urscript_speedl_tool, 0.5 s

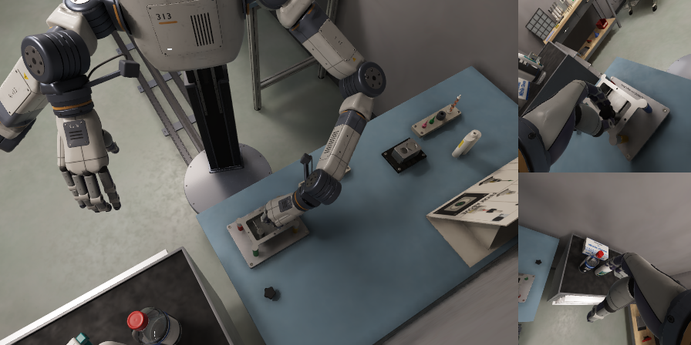R -288 605 323, 0 100 0, 15 0 -99, 96, tips 15 -12 123, 21 106 124, 4 106 125, -13 107 122, -28 104 102. L 22 1049 412, 0 100 -1, 99 0 15, 24, tips 16 -28 124, 24 -67 125, 6 -67 124, -10 -43 56, -22 -42 51. Base. Camera 1156, -3 88 47, 100 4 0

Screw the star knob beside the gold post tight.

speedl(in_tool([0.000, 0.000, 0.000, 0.00, 0.00, 0.00]), a=5) # right
rq_move(0) # right
set_thumb([0.000, 0.000, 0.000]) # right
set_index([0.000, 0.000, 0.000]) # right
set_middle([0.000, 0.000, 0.000]) # right
set_ring([0.000, 0.000, 0.000]) # right
set_little([0.000, 0.000, 0.000]) # right
speedl(in_tool([-0.001, -0.001, 0.000, 0.00, 0.00, 1.44]), a=5) # left
rq_move(231) # left
set_thumb([-0.002, -0.002, -0.002]) # left
set_index([0.000, 0.000, 0.000]) # left
set_middle([0.000, 0.000, 0.000]) # left
set_ring([0.000, 0.000, 0.000]) # left
set_little([0.000, 0.000, 0.000]) # left
set_base([0.000, 0.000, 0.000])
